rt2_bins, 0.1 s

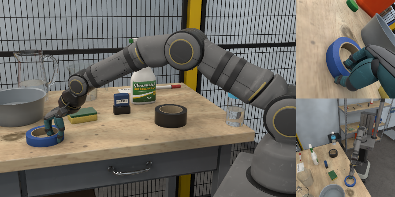R 689 55 14, 0 0 -100, 100 -1 0, 10, tips 13 26 104, 18 49 105, 3 50 105. Camera 21 710 436, 45 -84 -31, -88 -48 1

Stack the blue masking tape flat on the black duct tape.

0 128 128 130 128 128 128 253 128 128 128 128 128 128 128 128 128
